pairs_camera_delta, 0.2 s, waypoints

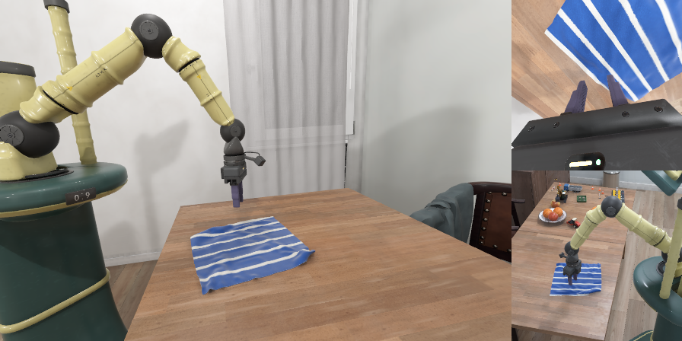R -57 98 739, 6 98 21, -16 22 -96, 38. Camera 339, -5 -98 -21

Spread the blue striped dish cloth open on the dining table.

position x=-20 y=+4 z=-11 rotation rx=+0.4 ry=+8.5 rz=+1.8 grip=+4
